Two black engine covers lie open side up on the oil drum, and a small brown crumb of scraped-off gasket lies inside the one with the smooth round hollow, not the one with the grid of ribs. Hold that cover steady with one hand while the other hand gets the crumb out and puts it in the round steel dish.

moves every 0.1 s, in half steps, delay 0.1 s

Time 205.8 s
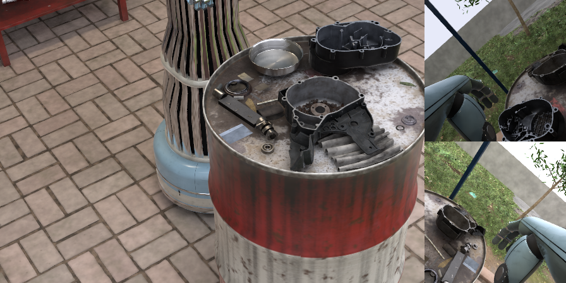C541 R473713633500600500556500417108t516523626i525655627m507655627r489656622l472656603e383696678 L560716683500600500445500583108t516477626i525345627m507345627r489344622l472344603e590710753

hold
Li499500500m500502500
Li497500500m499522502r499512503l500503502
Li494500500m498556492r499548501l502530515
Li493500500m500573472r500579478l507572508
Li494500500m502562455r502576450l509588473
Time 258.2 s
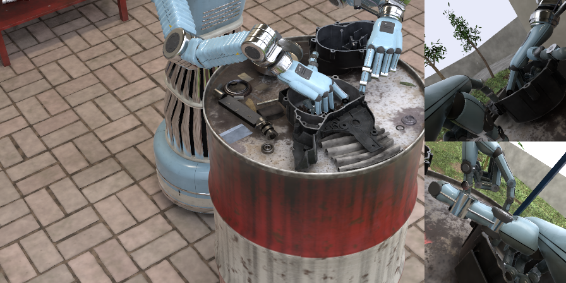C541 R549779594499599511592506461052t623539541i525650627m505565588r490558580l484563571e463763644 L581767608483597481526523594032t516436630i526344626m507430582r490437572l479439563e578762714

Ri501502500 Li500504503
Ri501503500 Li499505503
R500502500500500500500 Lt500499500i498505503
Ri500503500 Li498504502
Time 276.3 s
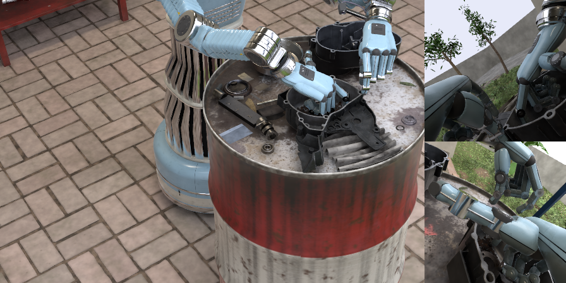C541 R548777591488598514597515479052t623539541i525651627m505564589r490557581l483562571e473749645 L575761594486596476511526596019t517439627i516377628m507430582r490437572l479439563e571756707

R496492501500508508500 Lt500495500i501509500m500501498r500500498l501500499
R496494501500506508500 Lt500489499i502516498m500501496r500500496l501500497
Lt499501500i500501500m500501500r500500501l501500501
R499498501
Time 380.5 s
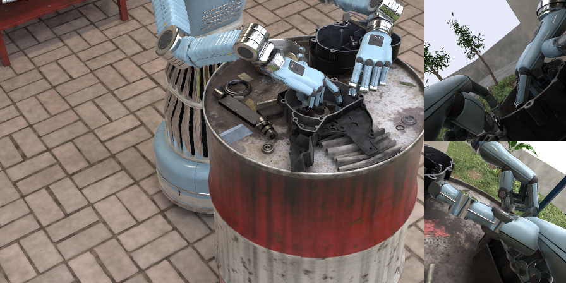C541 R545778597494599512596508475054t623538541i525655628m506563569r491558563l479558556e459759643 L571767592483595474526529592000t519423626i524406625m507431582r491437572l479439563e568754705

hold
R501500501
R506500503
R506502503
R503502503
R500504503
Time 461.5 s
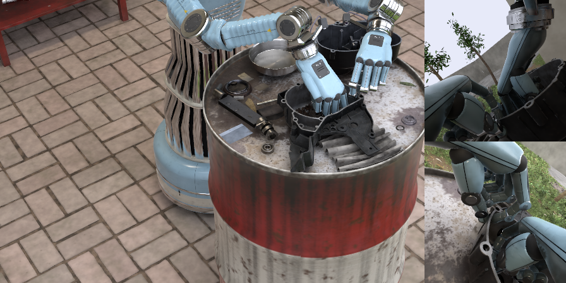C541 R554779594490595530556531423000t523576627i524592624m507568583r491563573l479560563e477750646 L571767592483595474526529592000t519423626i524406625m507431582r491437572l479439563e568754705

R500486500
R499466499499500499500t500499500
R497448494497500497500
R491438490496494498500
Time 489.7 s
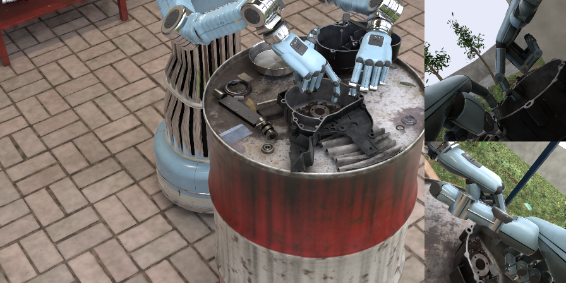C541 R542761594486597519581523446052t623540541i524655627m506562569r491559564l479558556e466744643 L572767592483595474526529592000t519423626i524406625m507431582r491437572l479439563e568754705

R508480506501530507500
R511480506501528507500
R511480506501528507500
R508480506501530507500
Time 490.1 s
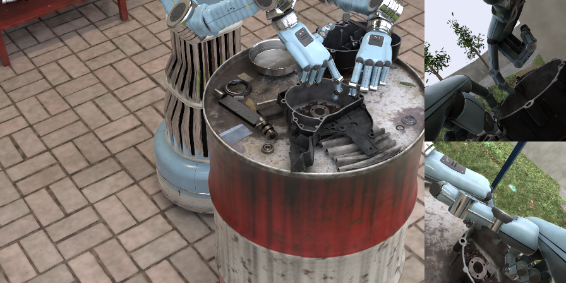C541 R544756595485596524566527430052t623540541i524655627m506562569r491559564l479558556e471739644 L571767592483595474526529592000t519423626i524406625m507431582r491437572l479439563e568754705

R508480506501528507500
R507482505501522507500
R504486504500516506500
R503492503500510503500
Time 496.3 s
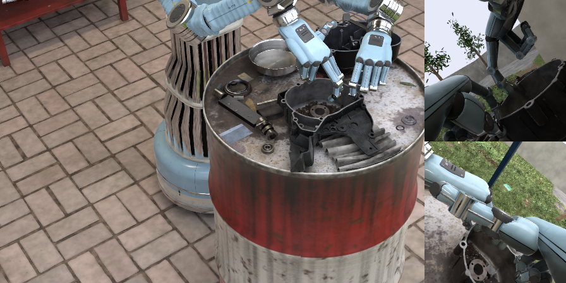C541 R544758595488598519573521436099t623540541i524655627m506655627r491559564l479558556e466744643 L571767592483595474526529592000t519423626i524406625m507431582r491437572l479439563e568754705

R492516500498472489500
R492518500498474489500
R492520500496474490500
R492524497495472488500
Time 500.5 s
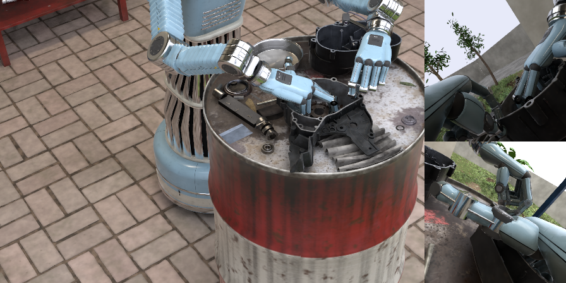C541 R540780593502599511598500480098t623540541i525655627m509654627r491558563l478558557e455762643 L571767592483595475526529592000t519423626i524406625m507431582r491437572l479439563e568754705

R503486500m498501500
Rm500502499l502500500
L499498501
hold
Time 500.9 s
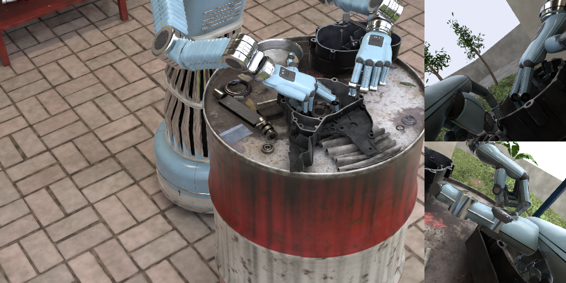C541 R540778593499599512598503480099t623540541i525655627m506655627r491559563l479558557e457759643 L571767592483595474526529592000t519423626i524406625m507431582r491437572l479439563e568754705

hold
hold
hold
R501482499501500504500
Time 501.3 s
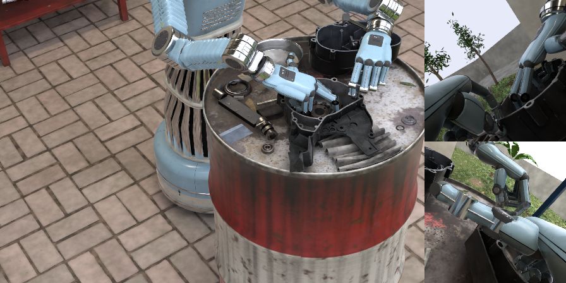C541 R540778593499599512598503480099t623540541i525655627m506655627r491559563l479558557e457759643 L571767592483595474526529592000t519423626i524406625m507431582r491437572l479439563e568754705

R500466497501500507500
R487468501501498507500
R470484505500498506500
R474494504500500503500 L501500501
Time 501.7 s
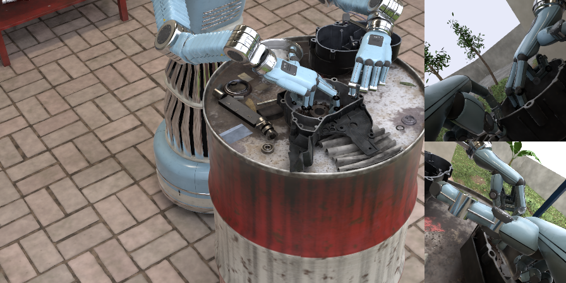C541 R538773593495599513598508481099t623540541i525655627m506655627r491559563l479558557e458754642 L571767592483595474526529592000t519423626i524406625m507431582r491437572l479439563e568754705

R491498502
hold
Rr500500499
Ri500510495m500509498
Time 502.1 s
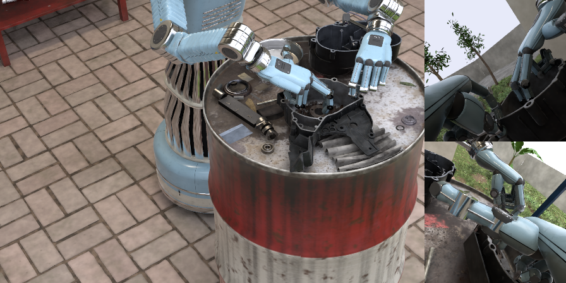C541 R536772593494599513598508481099t623540541i525655627m506655627r491559563l479558557e457755642 L571767592483595474526529592000t519423626i524406625m507431582r491437572l479439563e568754705

Ri500511495
Ri500510495m500508498l501500500
Ri500506497m500506499 L500498500
hold
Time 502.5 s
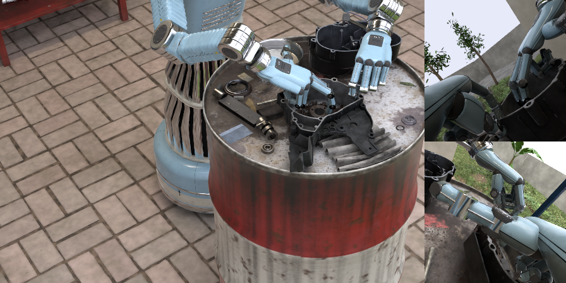C541 R536772593494599513598508481108t623540541i525666622m506665625r491559563l479558556e457755642 L571767592483595475526529592000t519423626i524406625m507431582r491437572l479439563e568754705

Rm500504500
Ri500501500m500504500
Rm500504500
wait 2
R494494500502498511500
R492490500505494520500
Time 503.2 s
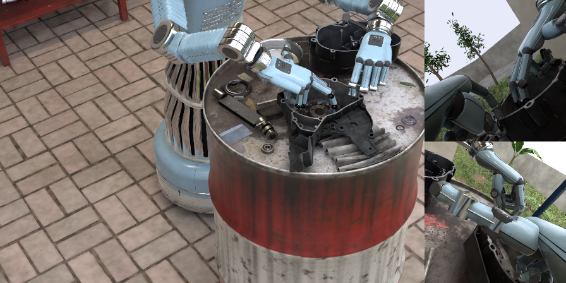C541 R536772593493599513598509481108t623540541i526669621m507672625r491558563l479558556e458753642 L571767592483595474526529592000t519423626i524406625m507431582r491437572l479439563e568754705

R491486502504494523500
R490488501504494523500 L501500501
R493490501502496514500
hold
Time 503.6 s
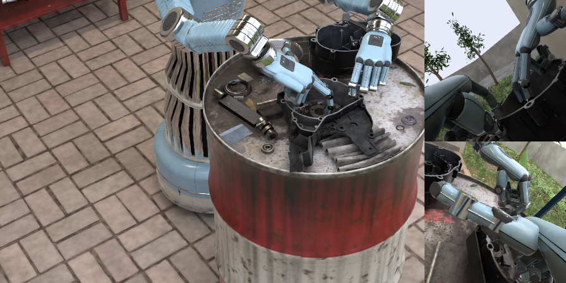C541 R533770593477596516596526486108t623540541i525669621m507672625r491559563l479558556e466743643 L571767592483595474526529592000t519423626i524406625m507431582r491437572l479439563e568754705

hold
hold
hold
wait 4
R504498504
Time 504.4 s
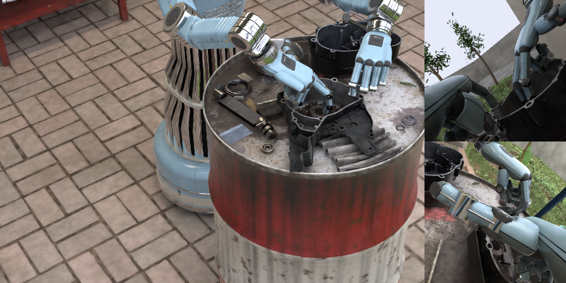C541 R533770593476596516595526486108t623540541i525669621m507672625r491559563l479558556e466743643 L571767592483595474526529592000t519423626i524406625m507431582r491437572l479439563e568754705

R505498506
R505500506
R503500506
hold
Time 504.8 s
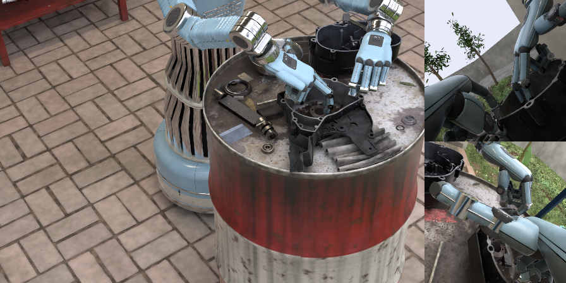C541 R534770594476596516595526486108t623540541i525669621m507672625r491559563l479558556e466743643 L571767592483595474526529592000t519423626i524406625m507431582r491437572l479439563e568754705

hold
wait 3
R500498500
R497498497
R496500496
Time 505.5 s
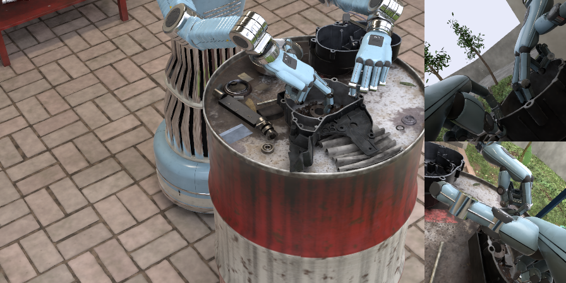C541 R534769594476596516595526486108t623540541i525669621m507672625r491559563l479558556e466743643 L571767592483595474526529592000t519423626i524406625m507431582r491437572l479439563e568754705

R497500497
hold
R500498500 L499498501
L499498501
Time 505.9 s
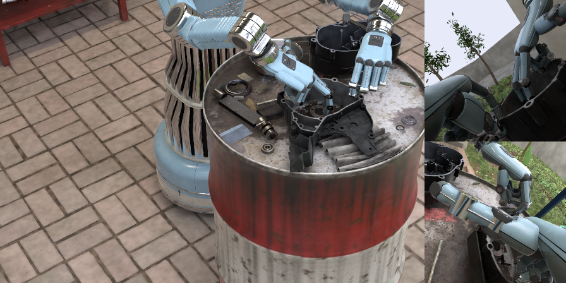C541 R533770594476596516595526486108t623540541i525669621m507672625r491559563l479558556e467743643 L572767592483595474526529592000t519423626i524406625m507431582r491437572l479439563e568754705

hold
hold
hold
hold
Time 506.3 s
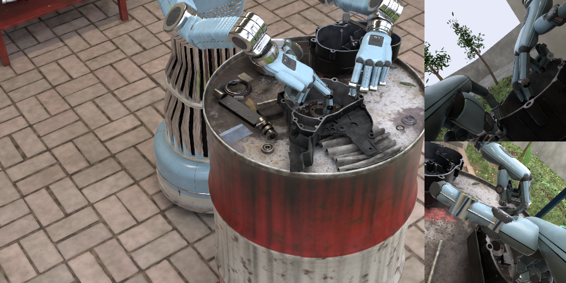C541 R533770593476596516595526486108t623540541i525669621m507672625r491559563l479558556e467743643 L571767592483595474526529592000t519423626i524406625m507431582r491437572l479439563e568754705

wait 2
R497500503
R497504503
R499504501
R500504500
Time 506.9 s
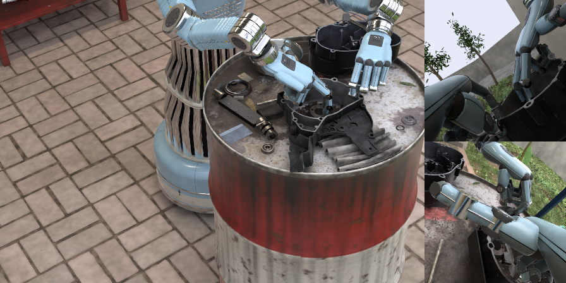C541 R533770594476596516595526486108t623540541i525669621m507672625r491559563l479558556e466743643 L571767592483595474526529592000t519423626i524406625m507431582r491437572l479439563e568754705

hold
Rm499499500
R499502501500500503500
Rm498499501
hold
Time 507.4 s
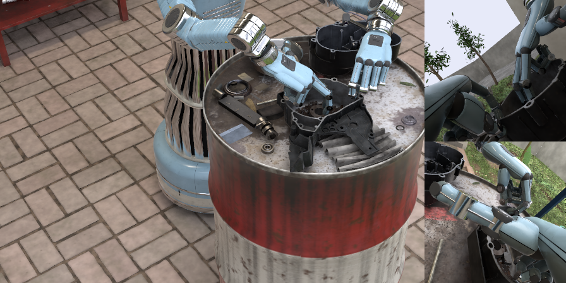C541 R533770594476596515595526486108t623540541i526669621m506672624r491559563l479558556e466743643 L571767592483595474526529592000t519423626i524406625m507431582r491437572l479439563e568754705

Rm498498502
Rm499498502
Rm500498502
Rm501498502
R499506501m502497502
R499508501m502497501
hold
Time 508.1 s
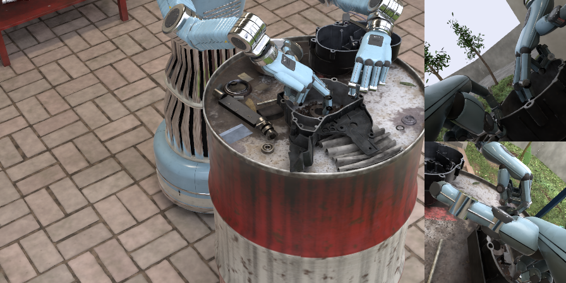C541 R533770593476596515596526486108t623540541i525669621m506672626r491559563l479558556e465744643 L571767592483595474526529592000t519423626i524406625m507431582r491437572l479439563e568754705

Rm502497500
Rm501498500
hold
Rm499499502
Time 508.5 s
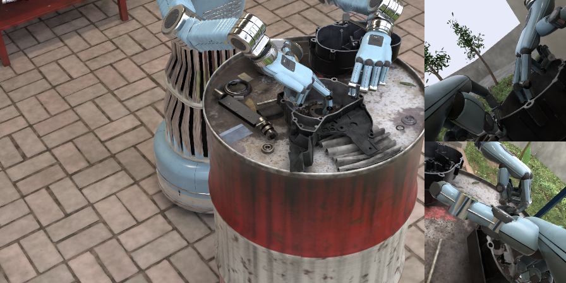C541 R533771593477596515596526485108t623540541i525669621m507672624r491559563l479558556e465744642 L571767592483595474526529592000t519423626i524406625m507431582r491437572l479439563e568754705

Rm498499503
Rm498498504
R500506503m498498503
R501506504
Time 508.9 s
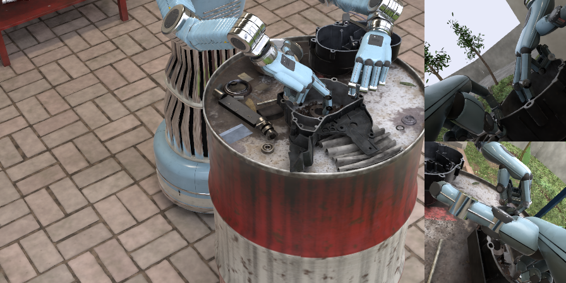C541 R533770594477596515596525486108t623540541i525669621m506672626r491559563l479558556e465744642 L571767592483595474526529592000t519423626i524406625m507431582r491437572l479439563e568754705

Rm499499501
R500508506m501500500
R501508507m502501498
R503506506m504501497
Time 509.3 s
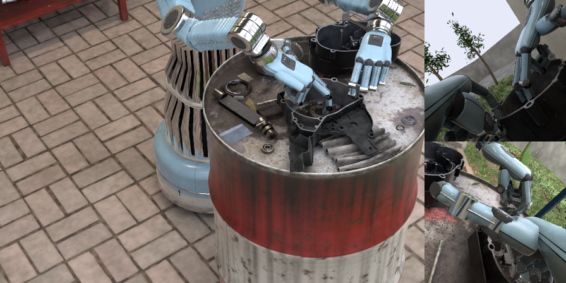C541 R533770594477596515596525485108t623540541i525669621m505672626r491559563l479558556e465745642 L571767592483595474526529592000t519423626i524406625m507431582r491437572l479439563e568754705

R503506506m505501497
Rm505500499
Rm503500501
Rm500498504
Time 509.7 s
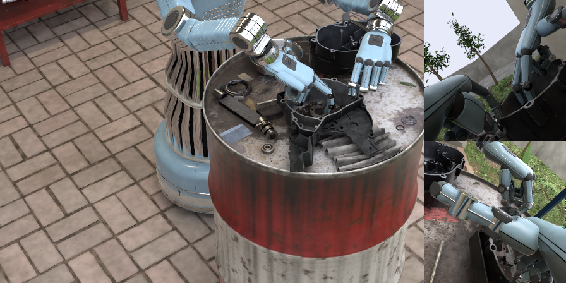C541 R533771595476596515595526485108t623540541i526669621m509673623r491559563l479558556e465745642 L571767592483595474526529592000t519423626i524406625m507431582r491437572l479439563e568754705

Rm497496505
Rm494496505
Rm492495505
Rm492495504
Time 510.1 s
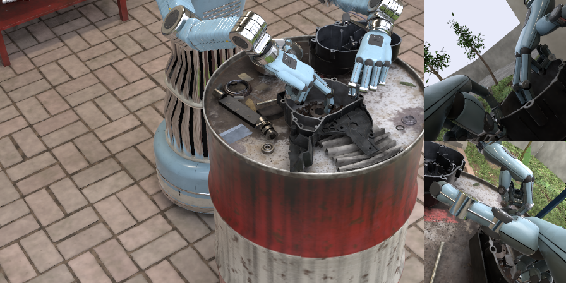C541 R534770595477596515596525486108t623540541i526669621m505672626r491559563l479558556e465745642 L571767592483595474526530592000t519423626i524406625m507431582r491437572l479439563e568754705

Rm494495503
Rm498495501
Rm503498499
Rm508500497
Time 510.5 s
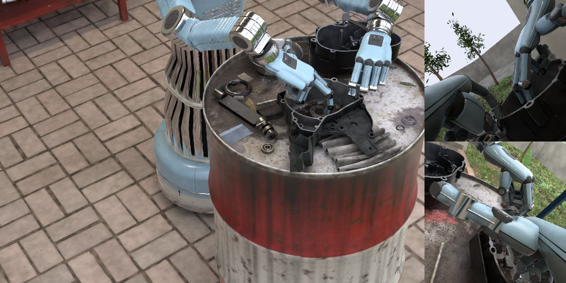C541 R534770595477596515596525486108t623540541i526669621m503671625r491559563l479558556e465745642 L571767592483595474526529592000t519423626i524406625m507431582r491437572l479439563e568754705

Rm508500497
Rm508500498
Rm506499501
Rm502498504
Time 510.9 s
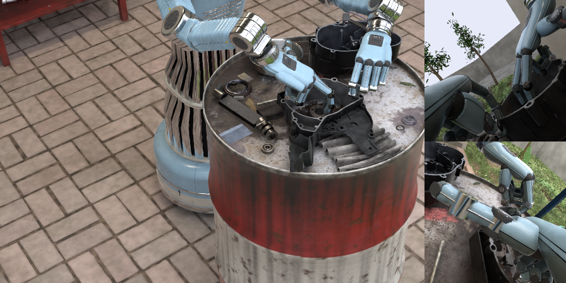C541 R533771595476596515595526486108t623540541i526669621m511672622r491559563l479558556e465745642 L571767592483595474526529592000t519423626i524406625m507431582r491437572l479439563e568754705

Rm497496505
Rm493496505
Rm492496505
Rm492496504
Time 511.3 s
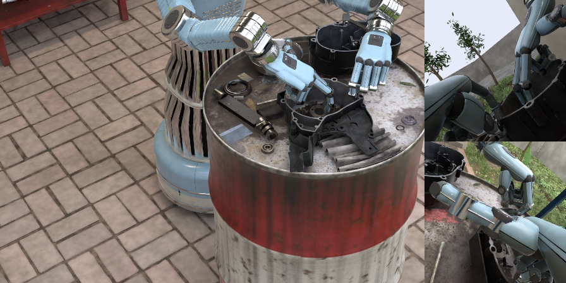C541 R534770595477596515596525486108t623540541i525669621m507672626r491559563l479558556e465745642 L571767592483595474526529592000t519423626i524406625m507431582r491437572l479439563e568754705

Rm493496503
Rm495497501
Rm499497499
Rm503500497
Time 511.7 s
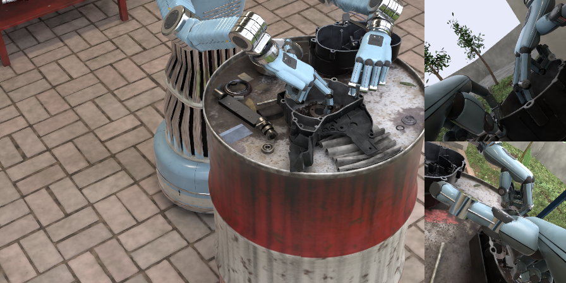C541 R534770595477596515596525486108t623540541i525669621m502671626r491559563l479558556e465745642 L571767592483595474526529592000t519423626i524406625m507431582r491437572l479439563e568754705

Rm508501497
Rm508500498
Rm508500500
Rm506498503
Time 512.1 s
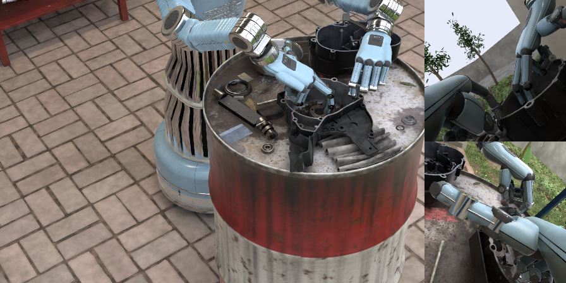C541 R533771595476596515595526486108t623540541i525669621m510673622r491559563l479558556e465745642 L571767592483595474526529592000t519423626i524406625m507431582r491437572l479439563e568754705

Rm501496505
Rm496496505
Rm492496505
Rm492496505
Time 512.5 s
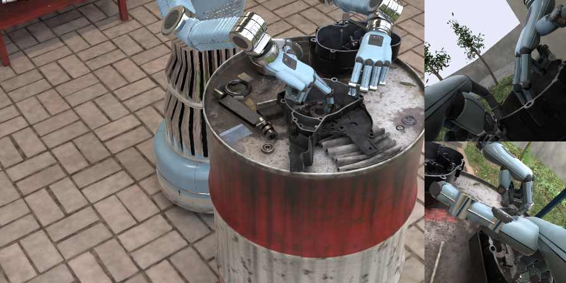C541 R534770595477596515596525486108t623540541i526669621m509672626r491559563l479558556e465745642 L571767592483595474526529592000t519423626i524406625m507431582r491437572l479439563e568754705

Rm492495504
Rm493495502
Rm495496500
Rm499500497
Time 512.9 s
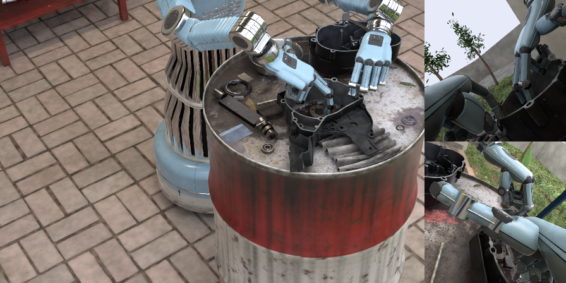C541 R534770595477596515596525486108t623540541i526669621m501671627r491559563l479558556e465745642 L571767592483595474526530592000t519423626i524406625m507431582r491437572l479439563e568754705

Rm505501496
Rm508502496
Rm508502498
Rm508501502
